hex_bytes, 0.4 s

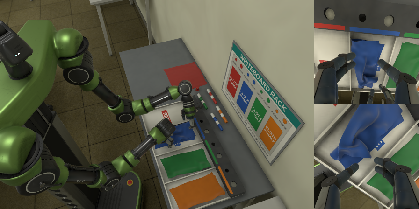R -20 1171 645, 25 97 7, 90 -20 -40, 35, tips 0 -27 146, 12 26 147, -12 26 147. L 115 1125 749, 0 100 0, 29 0 -96, 51, tips 0 35 145, 12 -34 147, -12 -33 146. Base. Camera 1227, -4 78 62, 100 6 0

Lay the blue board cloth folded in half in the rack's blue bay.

85487584C7C781858AB7E800800800800800800800800800800800800800800800982800800800800800800800800800800800800
